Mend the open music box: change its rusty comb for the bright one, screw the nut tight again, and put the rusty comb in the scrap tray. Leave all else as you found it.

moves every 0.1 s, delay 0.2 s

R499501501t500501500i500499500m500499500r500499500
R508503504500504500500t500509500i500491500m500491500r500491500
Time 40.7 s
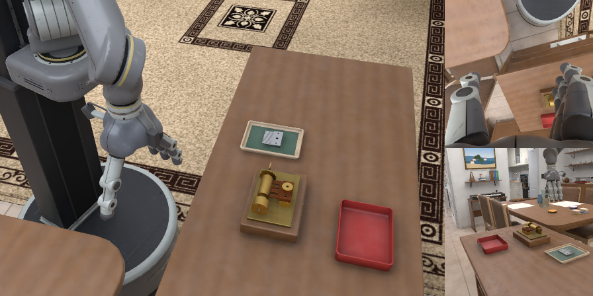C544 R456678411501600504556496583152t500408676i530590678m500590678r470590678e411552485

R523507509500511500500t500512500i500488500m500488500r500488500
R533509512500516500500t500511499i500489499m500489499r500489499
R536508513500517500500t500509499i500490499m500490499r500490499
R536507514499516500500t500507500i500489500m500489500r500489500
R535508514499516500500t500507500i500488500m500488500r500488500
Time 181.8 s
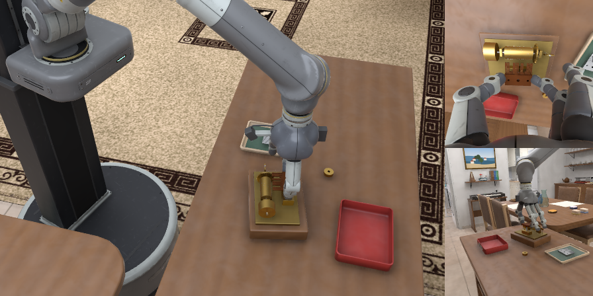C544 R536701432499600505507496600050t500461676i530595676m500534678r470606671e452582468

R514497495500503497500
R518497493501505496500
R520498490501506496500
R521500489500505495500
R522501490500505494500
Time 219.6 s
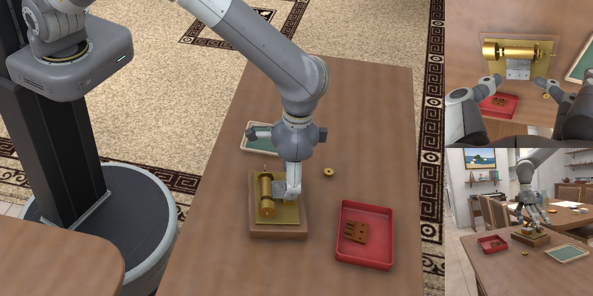C544 R536702432499600505507496600060t500456670i530624657m500539670r470621660e452583468

R498505502t500504497m500494499
R498507501t500502499m500495500
R498507501t500502501m500495500
R499506501t500505502m500496500
R499505500t500503501m500499500
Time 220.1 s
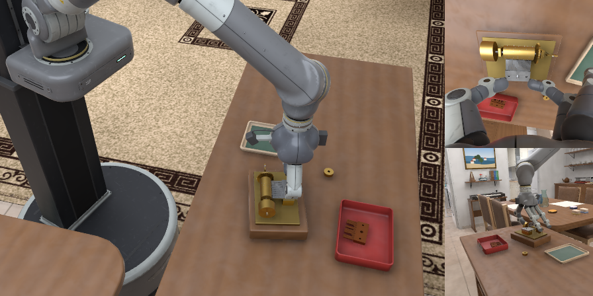C544 R537705432499600505506495600034t500469656i530624657m500526660r470623659e453584467

R499505500499500500500t500505499i500497503m500498498r500499500
Rt500501500i500501500m500499500r500502498
Ri500499501m500497499r500501499
Rt500502501i500501499m500500501r500505496
Rt500501500m500499500
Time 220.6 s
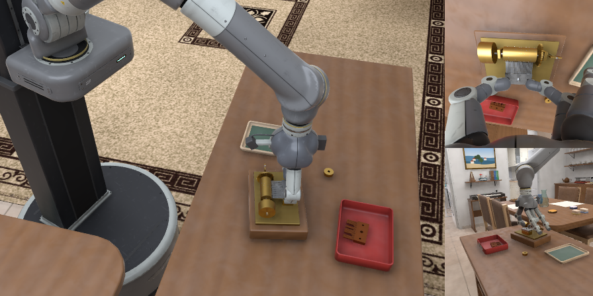C544 R536708432499600504506496600026t500473657i530624658m500522659r470620661e454585467

Rt500503500m500498501
R499502502t500501499m500499500
R500503502t500503499i500501499m500496499r500498501
R500503501t500501500i500503497m500499500r500500499
R499502501t500502499i500502498m500497499r500499501
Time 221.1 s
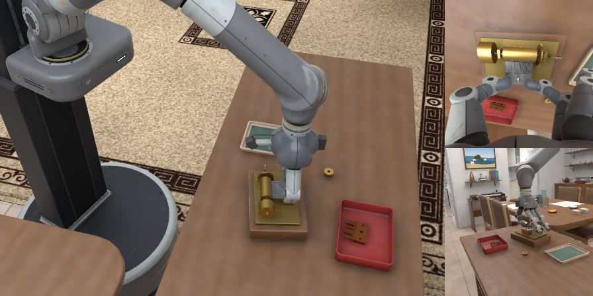C544 R537708432499600504506496600022t500475658i530622660m500520660r470625657e454585467

R498503501t500503501i500504496m500500501r500502498
R499504502t500501500i500503497m500499500r500501500
R499504501t500503499i500501499m500496498r500496504
R500503500t500501500i500503497m500501500r500501500
R500504500
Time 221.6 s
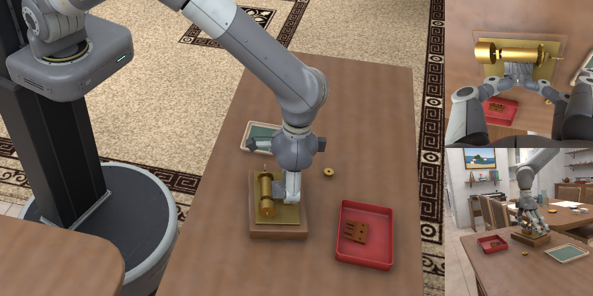C544 R537709432499600504506496600018t500477658i530621661m500519660r470624657e455586467

R499505501t500501501i500505496
R499505502t500500502m500503502
R499506502
Ri500504496
Rt500499502m500503503
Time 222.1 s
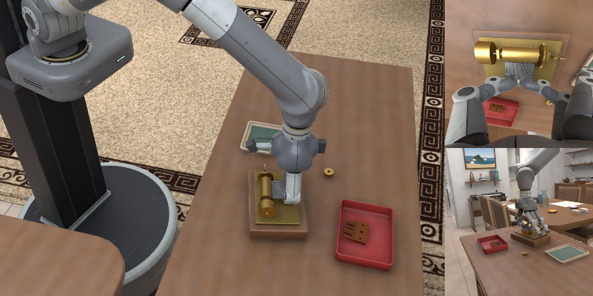C544 R537710432499600503506497600015t500480657i530622659m500518658r470623658e455586466

Ri500503497
R499506503t500498503i500504496m500504504
Ri500503497
R499507503
R499509503m500505504
R499510502t500497503
R499511502i500503497m500506504
hold
R500512503m500507504
Rt500496504i500503497m500507505
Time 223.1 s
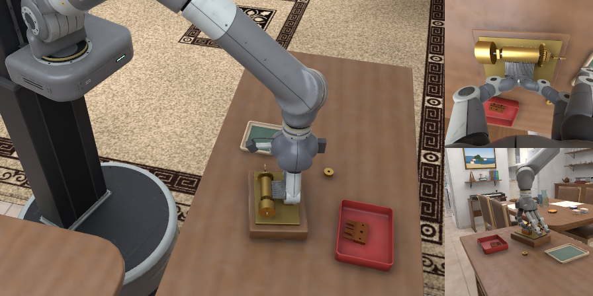C544 R537710432499600503506497600015t500480657i530619662m500518659r470623658e455587466

hold
Ri500503497m500508505
Ri500503497
R499511503t500495504i500503497m500508506
R499508503m500509506
R499504503
R499500503t500495504m500509506
R499497503i500506495
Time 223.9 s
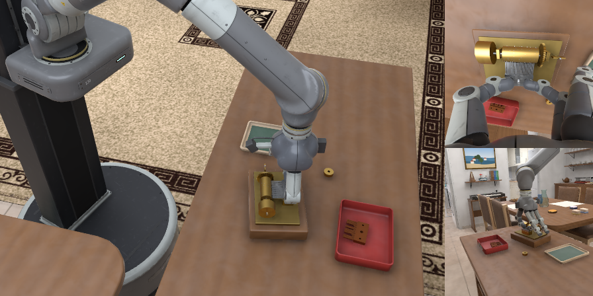C544 R537710432499600504506497600016t500479658i530616665m500519660r470623658e455586467

R499491503
R499486503t500501499
R501484504t500503497i500505496m500496497
R503485505i500505496m500494495
R505487508500502500500i500505496m500493496
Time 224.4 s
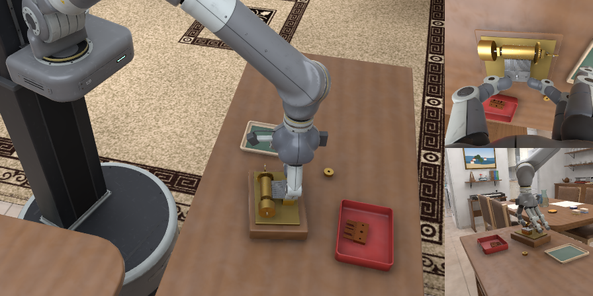C544 R537704433499600504506496600027t500476660i530619662m500526665r470623658e454583468

R507490509i500504496
R505494506500501500500i500503497m500498499
hold
hold
hold
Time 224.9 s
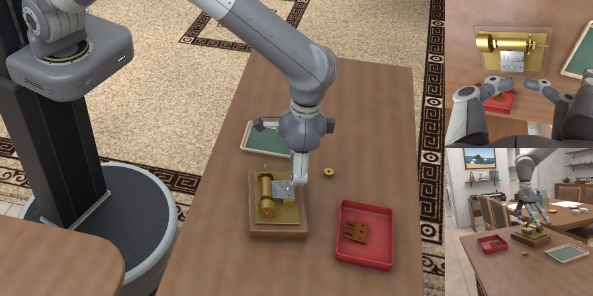C544 R540699436499600504508496600018t500478658i530624658m500519660r470623658e454582470

hold
Rt500492508m500508507
Rt500471519m500530518
Rt500445521m500549520
Rt500441512m500557512
Rt500456502m500540502
Rt500474495
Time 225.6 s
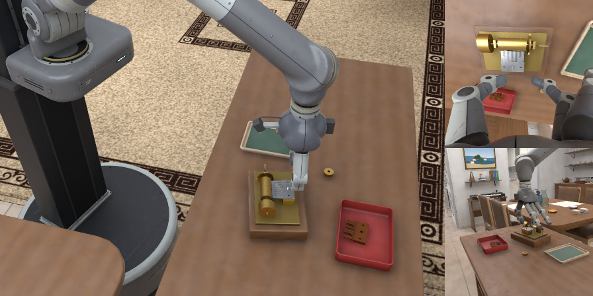C544 R540699436499600504508496600066t500456675i530624657m500545677r470623658e454582470

Rt500487496m500512497
Rt500494498
R499501502t500501499m500498499
R501501504500501500500t500510500m500489500
R505501506t500511500
